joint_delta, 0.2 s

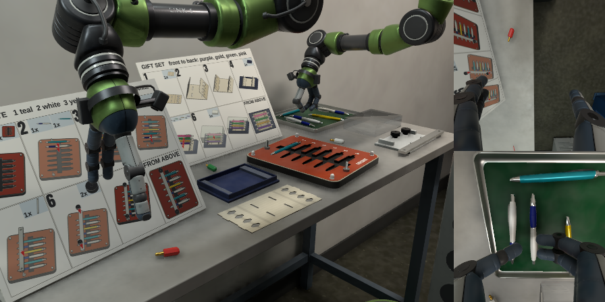R joints -3 12 72 40 -87 85, 526 -124 41, 0 0 -100, 8 -100 0, 19, tips 0 -19 129, 12 18 131, -12 18 131. L joints 80 38 56 -40 -95 -90, 120 828 187, 0 0 -100, -99 13 0, 126, tips 0 75 145, 12 -74 147, -12 -74 147. Torso joints 816. Base. Camera -395 1100 449, 69 -64 -34, -68 -73 -1

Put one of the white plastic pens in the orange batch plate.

R510514467500532502501t500500501i500500500m500500500 L501500500500500499500 B500500500
